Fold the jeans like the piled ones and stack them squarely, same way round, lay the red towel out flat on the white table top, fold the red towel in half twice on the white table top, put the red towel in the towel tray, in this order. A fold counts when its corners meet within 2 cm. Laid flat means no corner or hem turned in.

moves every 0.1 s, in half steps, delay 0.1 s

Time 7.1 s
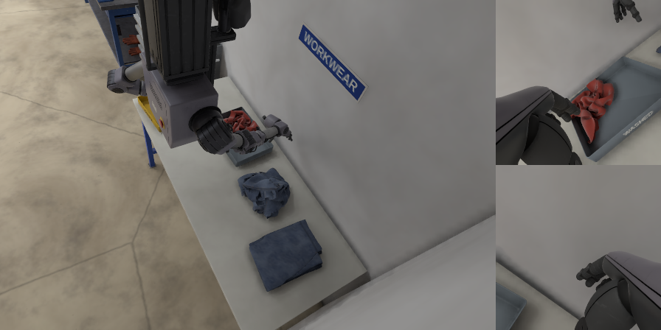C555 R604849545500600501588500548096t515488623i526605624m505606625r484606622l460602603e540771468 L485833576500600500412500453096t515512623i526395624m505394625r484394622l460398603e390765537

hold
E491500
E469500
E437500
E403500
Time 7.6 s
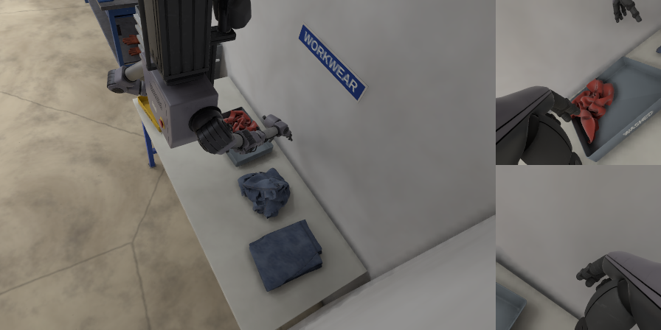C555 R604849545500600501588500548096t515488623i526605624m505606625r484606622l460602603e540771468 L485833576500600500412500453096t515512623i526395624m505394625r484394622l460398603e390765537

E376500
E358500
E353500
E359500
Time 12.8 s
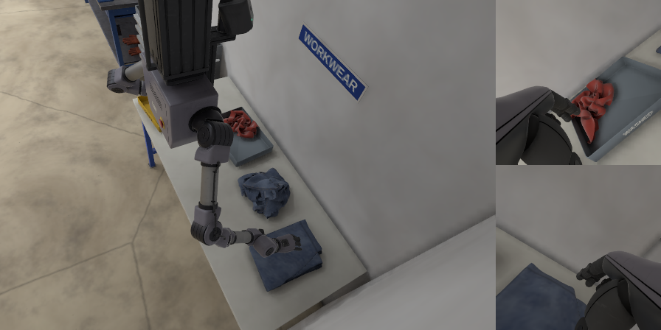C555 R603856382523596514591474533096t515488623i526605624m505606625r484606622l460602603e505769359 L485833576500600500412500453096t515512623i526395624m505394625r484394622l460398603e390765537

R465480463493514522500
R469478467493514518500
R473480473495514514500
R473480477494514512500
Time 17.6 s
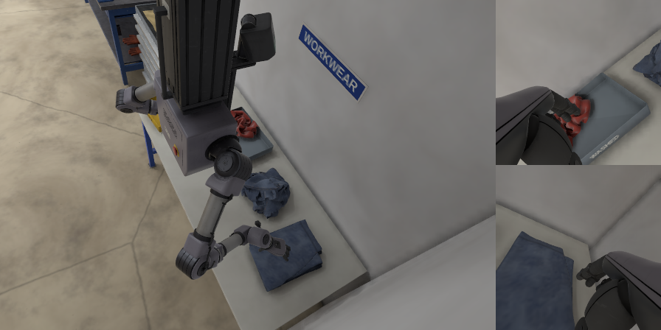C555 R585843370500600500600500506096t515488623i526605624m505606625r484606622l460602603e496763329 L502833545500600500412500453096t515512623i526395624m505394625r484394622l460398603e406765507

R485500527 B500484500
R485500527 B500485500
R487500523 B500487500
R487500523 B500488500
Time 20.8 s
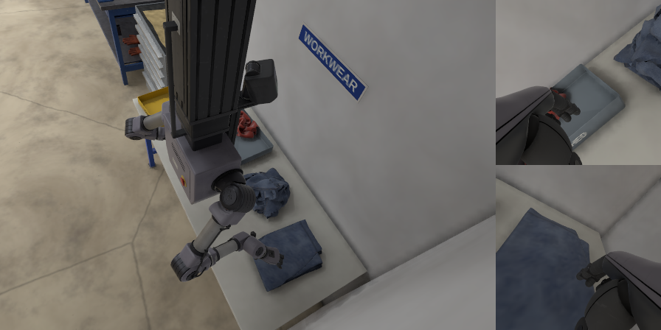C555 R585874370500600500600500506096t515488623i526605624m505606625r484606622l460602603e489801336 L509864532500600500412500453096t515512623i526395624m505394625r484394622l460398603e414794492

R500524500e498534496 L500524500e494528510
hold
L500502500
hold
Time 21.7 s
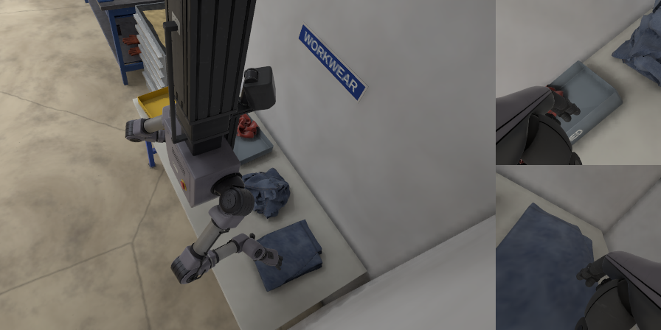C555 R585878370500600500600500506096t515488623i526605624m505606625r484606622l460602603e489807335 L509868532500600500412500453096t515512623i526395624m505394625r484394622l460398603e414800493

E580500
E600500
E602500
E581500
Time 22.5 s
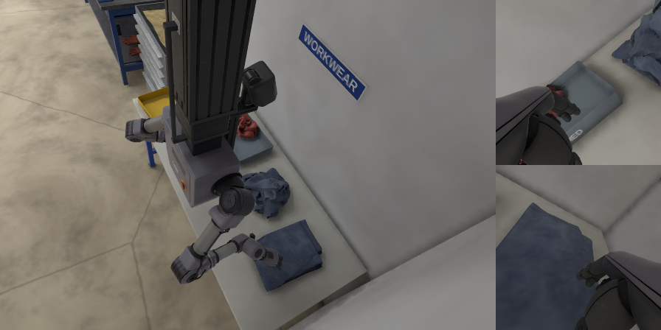C555 R585878370500600500600500506096t515488623i526605624m505606625r484606622l460602603e489807335 L509868532500600500412500453096t515512623i526395624m505394625r484394622l460398603e414800493

hold
hold
hold
R502488526500490500500 L509510471501510494500
R506476551500478500500 L519520442502520488500
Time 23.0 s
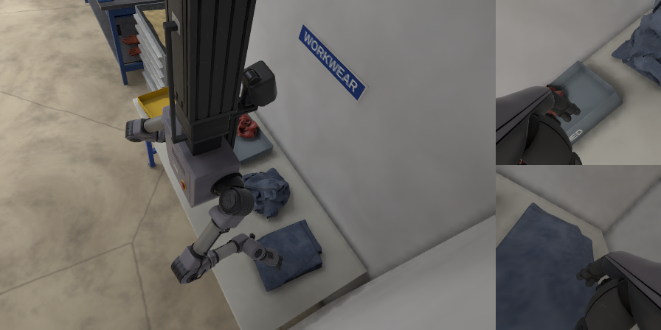C555 R585878371500600500600500507096t515488623i526605624m505606625r484606622l460602603e489807336 L509868532500600500411500454096t515512623i526395624m505394625r484394622l460398603e414800493

R509468562500474500500 L523524426502524485500
R509470562500472500500 L522522428500526484500
R507472561500474500500 L521522429500526484500
R507472561502474501500 L519522428500524484500
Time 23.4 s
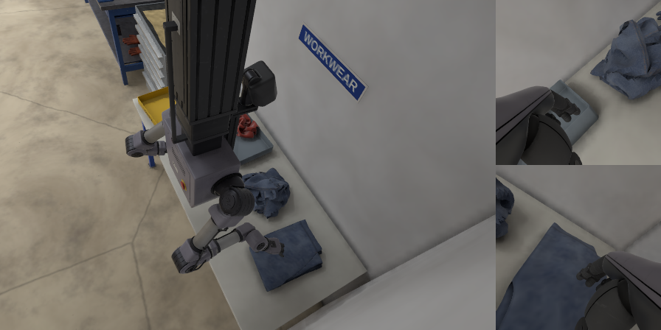C555 R587872384500600500597500526096t515488623i526605624m505606625r484606622l460602603e488812346 L514873517511599501405510470096t515512623i526395624m505394625r484394622l460398603e417806475

R507470561502474501500 L523522426500524484500
R508470564500472500500 L523522426500526484500
R508472564500472500500 L521522429500526484500
R509472562502474501500 L521522429500526484500
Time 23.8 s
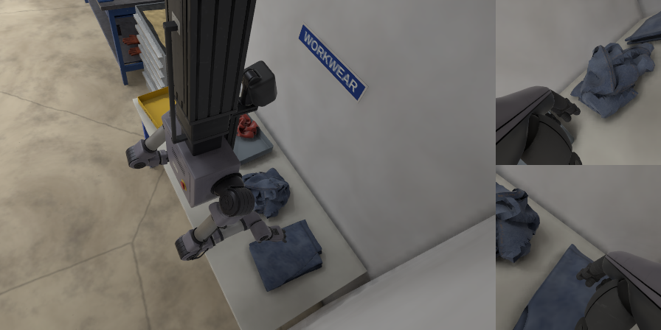C555 R588865397500600499590500544096t515488623i526605624m505606625r484606622l460602603e489818360 L519877501522598499403521487096t515512623i526395624m505394625r484394622l460398603e421808461

R506472558502476501500 L522522428499526486500
R506480542502482501500 L522520432499524486500
L514514455499516490500
hold
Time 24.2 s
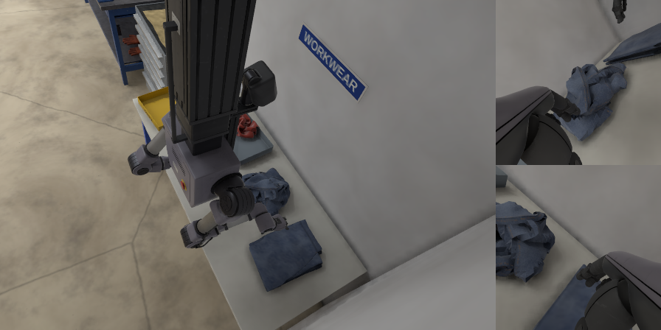C555 R590861408500600500582500557096t515488623i526605624m505606625r484606622l460602603e492821374 L524882487531595495405531504096t515512623i526395624m505394625r484394622l460398603e425809453

R498500499500500500500
hold
hold
L506510473500510496500
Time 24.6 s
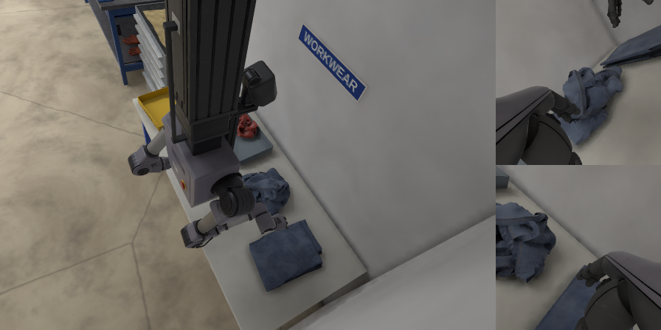C555 R590861407500600500582500557096t515488623i526605624m505606625r484606622l460602603e493821374 L524882486532595494405532505096t515512623i526395624m505394625r484394622l460398603e425809453

L512518450500520491500
L514522437500524488500
L514520437500524488500
L513520439500524488500
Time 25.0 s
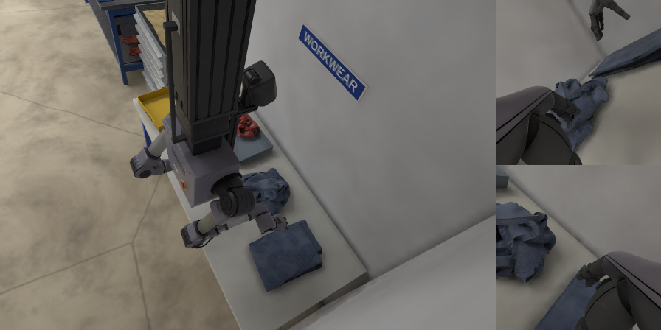C555 R590861407500600500582500557096t515488623i526605624m505606625r484606622l460602603e493821374 L526885476536593490409538518096t515512623i526395624m505394625r484394622l460398603e427810450

L513520439500524488500
L514520437500524488500
L512520441500524488500
L507512463
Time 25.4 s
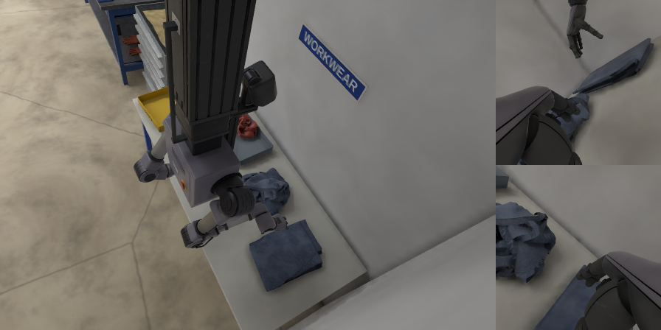C555 R590861407500600500582500557096t515488623i526605624m505606625r484606622l460602603e493821374 L529889463542589484417545533096t515512623i526395624m505394625r484394622l460398603e432812446

L502504488499506497500
hold
hold
hold
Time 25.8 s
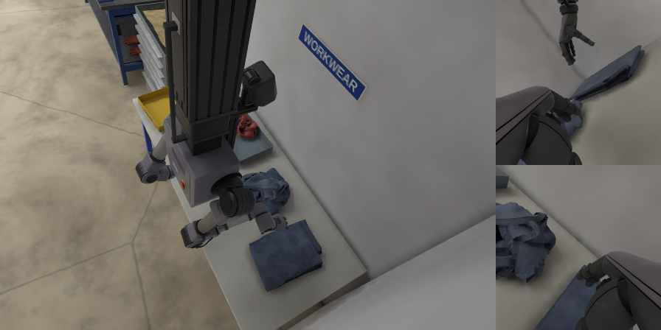C555 R590861407500600500582500557096t515488623i526605624m505606625r484606622l460602603e493821374 L530890460543588482419547536096t515512623i526395624m505394625r484394622l460398603e435813445

B500507500
B500518500
B500532500
B500544500
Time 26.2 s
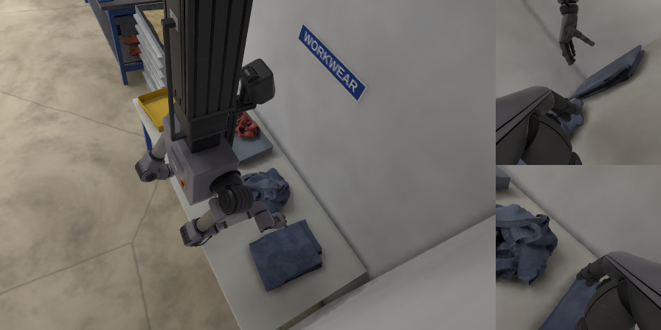C555 R587860413500600500582500557096t515488623i526605624m505606625r484606622l460602603e490821380 L527890465543588482419547536096t515512623i526395624m505394625r484394622l460398603e431813451

B500554500
B500561500
B500565500
B500565500
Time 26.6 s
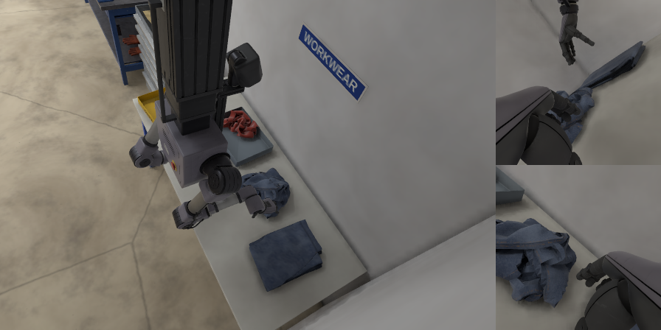C555 R575861435500600500582500557096t515488623i526605624m505606625r484606622l460602603e478821402 L515890487543588482419547536096t515512623i526395624m505394625r484394622l460398603e420813473

B500562500
B500558499
B500548499
B500537500
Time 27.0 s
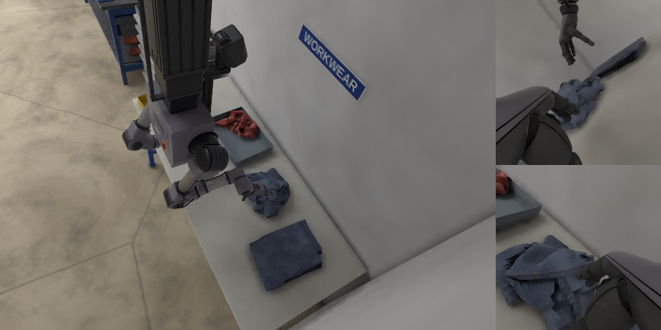C555 R563861457500600500582500557096t515488623i526605624m505606625r484606622l460602603e466821423 L503890509543588482419547537096t515512623i526395624m505394625r484394622l460398603e408813494

B500525500
B500512500
hold
hold
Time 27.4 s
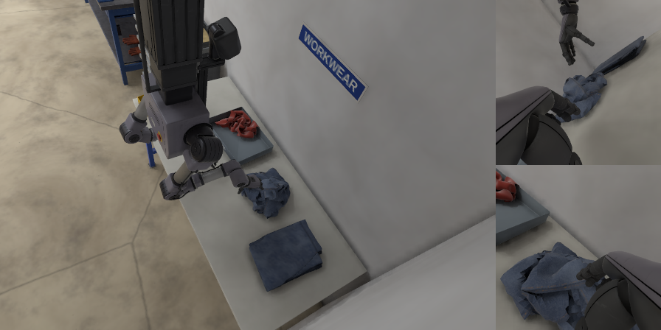C555 R560861463500600500582500557096t515488623i526605624m505606625r484606622l460602603e463821429 L500890515543588482419547536096t515512623i526395624m505394625r484394622l460398603e405813500

hold
hold
hold
hold
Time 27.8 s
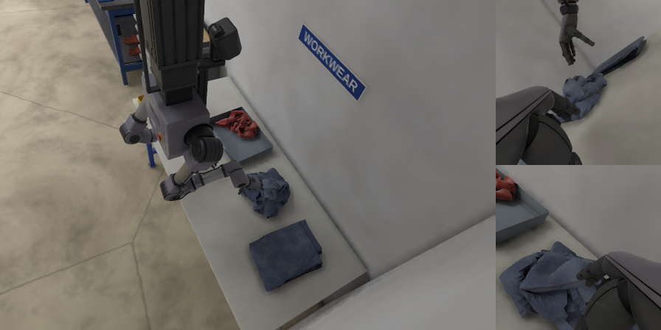C555 R560861462500600500582500557096t515488623i526605624m505606625r484606622l460602603e463821429 L500890514543588482419547536096t515512623i526395624m505394625r484394622l460398603e405813500

R508502507500492500500t500502501i500498501m500497500r500497500l500498501 L490490526501492507500
R516506513500484500500t500506501i499494501m500494500r501494500l501496502 L482478554500484512500
R520506518500480500500t500509501i499491501m500495500l501494503 L478472568501480514500
R520506518500478500500i499495500m500495500r500495500l501495503 L481472567503480515500
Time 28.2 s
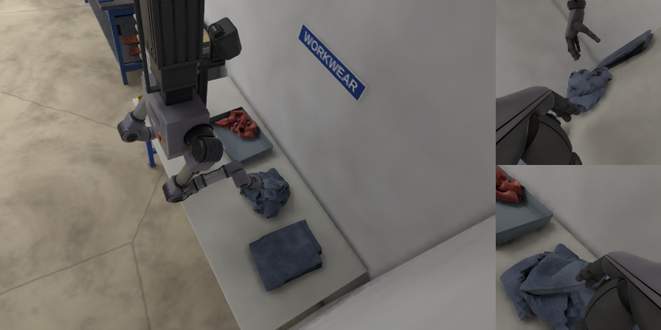C555 R562861463500600500578500563094t515492624i525600626m505602625r484602622l461599605e466822427 L497888521539591485415542530096t515512623i526395624m505394625r484394622l460398603e402812502

R518506517500478500500i500497500m500495500r500495500l500499500 L480472565503480515500
R518506517500480500500t500508501i500497500m500497500l500498501 L480470565501480514500
R518506517502480501500t500501500i500499500r500499500 L478472568501480514500
R520506518500480500500t500499500m500499500r500499500 L480472569503480515500
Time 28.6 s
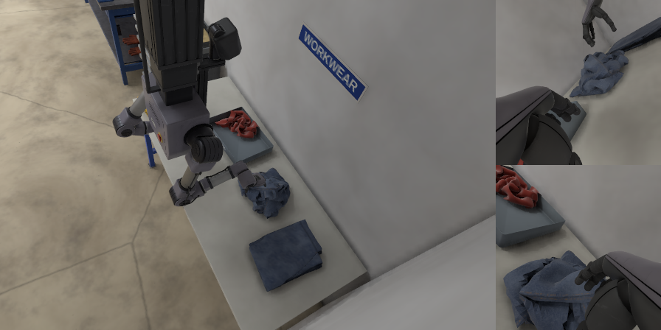C555 R566863467500600500567500574080t515501625i525595626m505597625r485596622l462594607e474825425 L493882535531595490407532518096t515512623i526395624m505394625r484394622l460398603e396809507

R521506516500480500500 L481472567503480515500
R520506518500480500500 L479474566503480515500
R516508516500480500500 L480476565503480515500
R518506517500480500500 L479474566502480517500
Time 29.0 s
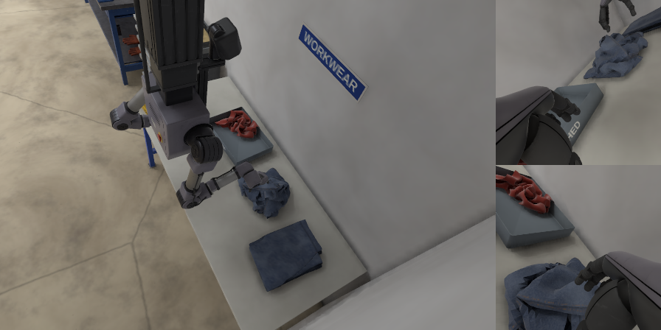C555 R570864471500600500555500583083t515498624i525596626m505596625r485596622l462594607e482827424 L489876550521598495402522505096t515512623i526395624m505394625r484394622l460398603e390807515

R518506517502480501500 L479472566502480517500
R520506518502480501500 L478472568503480515500
R518506517500480500500 L479472566503480515500
R520506518500480500500 L478472568503480515500
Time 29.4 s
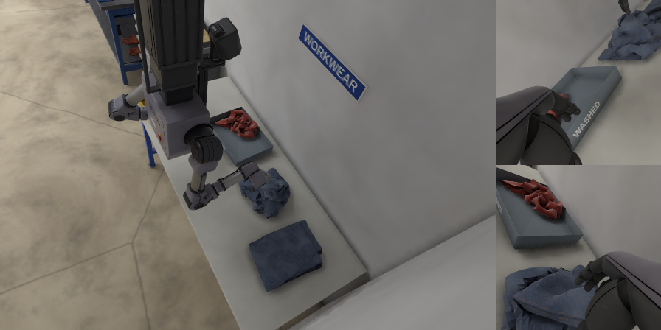C555 R574866474499600500542500591083t515498624i525596626m505596625r485596622l462594607e490829423 L484871563511599498401510491096t515512623i526395624m505394625r484394622l460398603e386804528

R518506517500480500500 L480474569503480515500
R517506514500480500500 L481476563503482515500
R510504510 L488484542501488510500
R504500505500496500500
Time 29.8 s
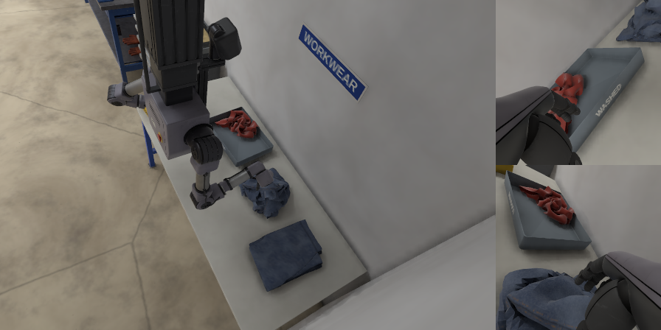C555 R577867478499600500529500596083t515498624i525596626m505596625r485596622l462594607e498829425 L480865577500600500402500478096t515512623i526395624m505394625r484394622l460398603e382797546

hold
hold
R500502500
R500506500
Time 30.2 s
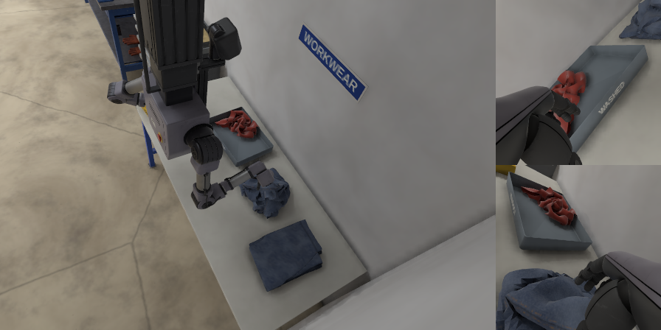C555 R578867478499600500528500596083t515498624i525596626m505596625r485596622l462594607e499829425 L480865578500600500403500477096t515512623i526395624m505394625r484394622l460398603e381796549

R500510500
R499512502
R499512502
R499512502
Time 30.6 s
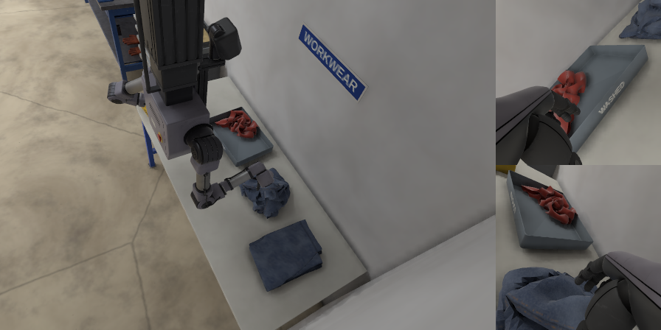C555 R578869478499600500528500596083t515498624i525596626m505596625r485596622l462594607e499829425 L480865578500600500403500477096t515512623i526395624m505394625r484394622l460398603e381796549

R500512500
R499512502
R499510502
R499512502
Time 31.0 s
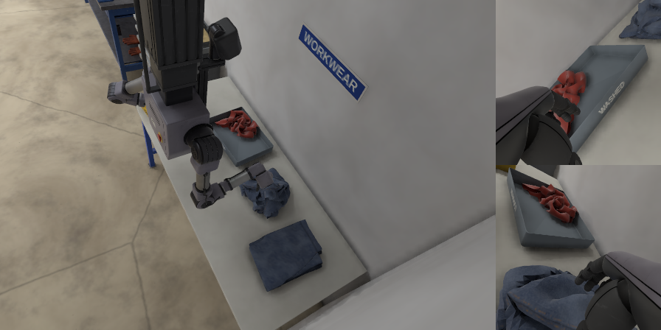C555 R578871478499600500528500596083t515498624i525596626m505596625r485596622l462594607e498829426 L480865578500600500403500477096t515512623i526395624m505394625r484394622l460398603e381796549

R500512500
R500512500
R499510502501500498500
R499512502
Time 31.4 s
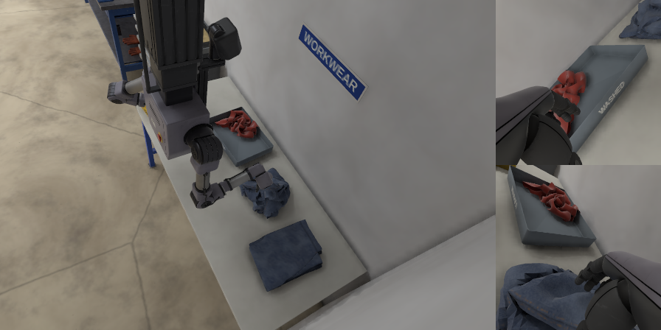C555 R577874479500600500528500596083t515498624i525596626m505596625r485596622l462594607e498829426 L480865578500600500403500477096t515512623i526395624m505394625r484394622l460398603e381796549

R499512502
R502512501
R502510501
R499510502
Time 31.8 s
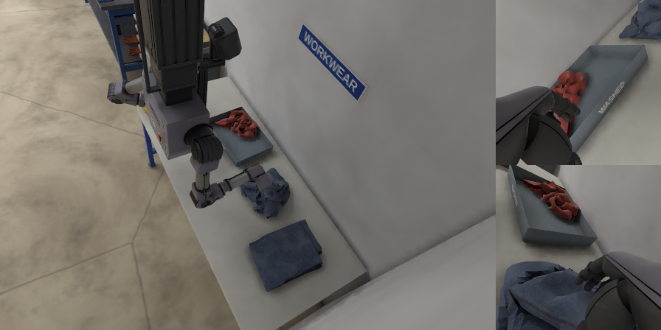C555 R578876479500600500528500596083t515498624i525596626m505596625r485596622l462594607e498829426 L480865578500600500403500477096t515512623i526395624m505394625r484394622l460398603e381796549

R499512502
R499512502
R502512501
R501510503
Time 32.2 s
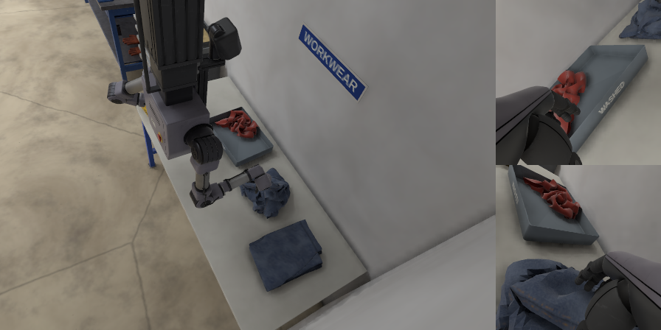C555 R577879479500600500528500596083t515498624i525596626m505596625r485596622l462594607e498829427 L480865578500600500403500477096t515512623i526395624m505394625r484394622l460398603e381796549

R501512503
R499512502
R500512500
R500512500
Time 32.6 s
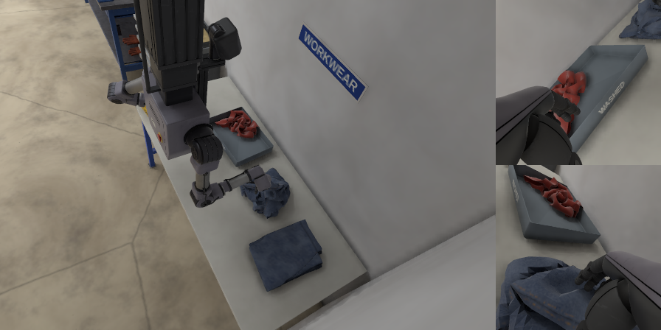C555 R578881479500600500528500596083t515498624i525596626m505596625r485596622l462594607e498829427 L480865578500600500403500477096t515512623i526395624m505394625r484394622l460398603e381796549

R499512502
R499512502
R499512502
R502512501
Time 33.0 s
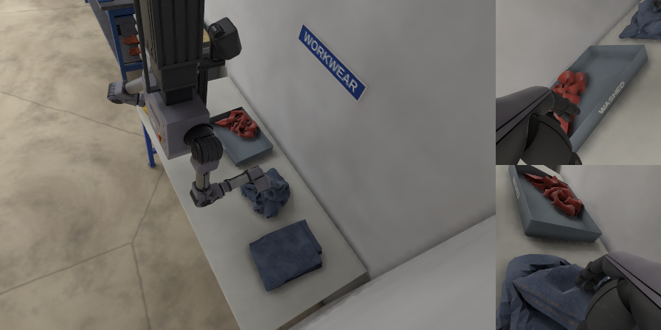C555 R577884480500600500528500596083t515498624i525596626m505596625r485596622l462594607e498829428 L480865578500600500403500477096t515512623i526395624m505394625r484394622l460398603e381796549

R502512501
R500508500
hold
hold
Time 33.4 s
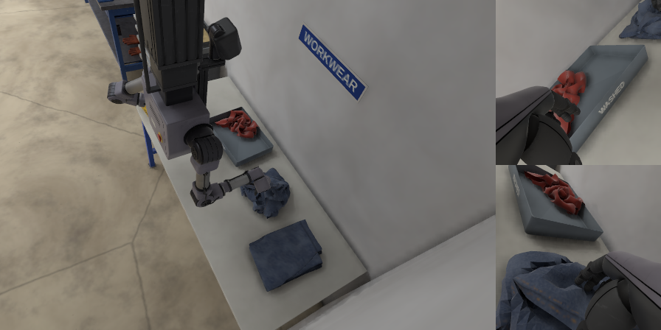C555 R578886480500600500528500596083t515498624i525596626m505596625r485596622l462595607e498829428 L480865578500600500403500477096t515512623i526395624m505394625r484394622l460398603e381796549

hold
Rt500502500i500498500m500498500r500498500l500498501
Rt500505500i500496500m500495500r500495500l501496502
Ri500496500m500495500
R500502500t500504500i500496500m500495500r500495500l501496501
Rt500504500i500495500m500495500r500495500l501497501
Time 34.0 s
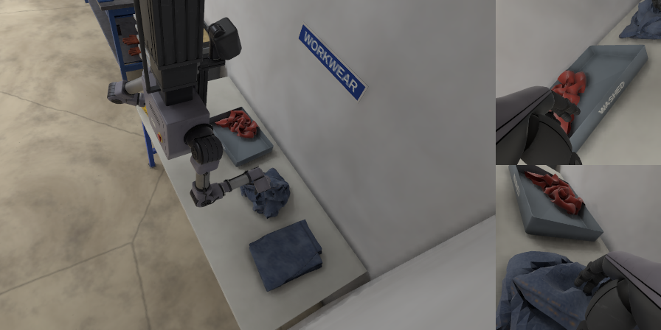C555 R578886480500600500528500596074t515503625i525592626m505592625r485591622l463591608e498829428 L480865578500600500403500477096t515512623i526395624m505394625r484394622l460398603e381796549

Rt500504500m500495500r500495500l501494501
Rt500504500i500495500m500495500r500495500l501493501
Rt500504500i500495500m500495500r500495500
Rt500504500i500495500m500495500r500495500l501496500
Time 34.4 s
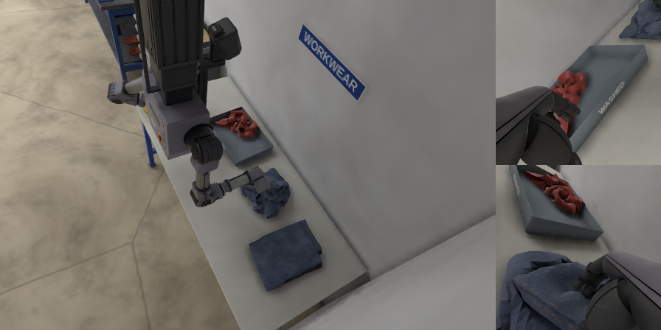C555 R578886480500600500528500596064t515507625i524586625m505586625r486585622l464583610e498829428 L480865578500600500403500477096t515512623i526395624m505394625r484394622l460398603e381796549

Rt500504500i500495500m500495500r500495500l501497500
Rt500504500i500495500m500495500r500495500l501497500
Rt500504500i500495500m500495500r500495500l501497500
Rt500504500i500495500m500495500r500495500l501497500
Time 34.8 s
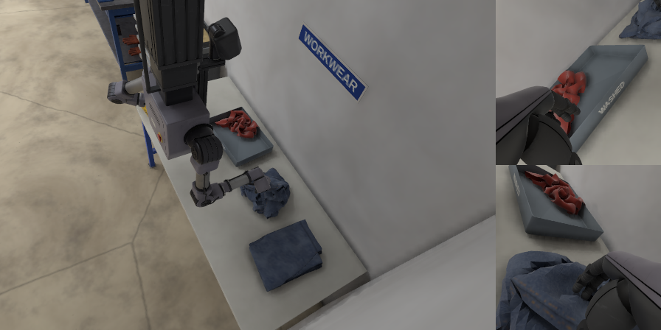C555 R578886480500600500528500596053t515512625i523579625m505580625r486579622l465580610e498829428 L480865578500600500403500477096t515512623i526395624m505394625r484394622l460398603e381796549

Rt500504500i500495500m500495500r500495500l501497500
Rt500504500i500495500m500495500r500495500l501497500
Rt500504500i500495500m500495500r500495500l501497500
Rt499505500i499495500m500495500r500495500l501497500
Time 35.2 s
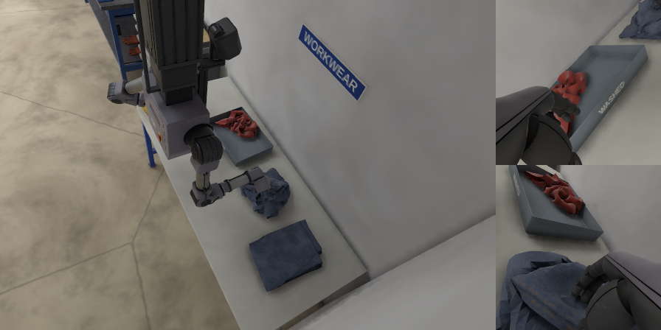C555 R578886480500600500528500596042t516517625i523573625m505573625r487573622l466576610e498829428 L480865578500600500403500477096t515512623i526395624m505394625r484394622l460398603e381796549

Rt499505500i499495500m500495500r500495500l501496500
Rt500505500i499494500m500495500r500495500
Rt500505500i499494500m500495500r500495500l501496500
Rt500505500i499494500m500495500r500495500l501496500
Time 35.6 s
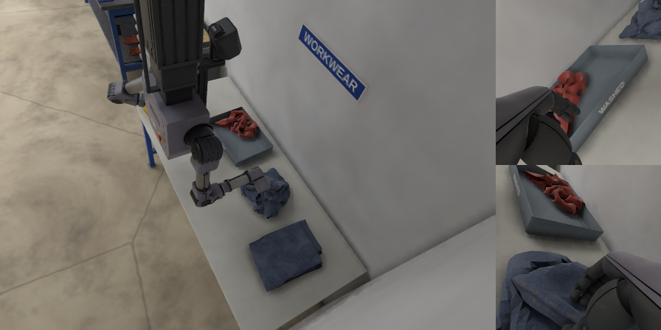C555 R578886480500600500528500596030t515522625i522566626m505567625r487567622l467572610e498829428 L480865578500600500403500477096t515512623i526395624m505394625r484394622l460398603e381796549

Rt500505500i499494500m500495500r500495500l501496500
Rt500505500i499494500m500495500r500495500l501495500
Rt500506500i499494500m500495500r500494500l501494500
Rt500506500i499494500m500495500r501494500l501494500
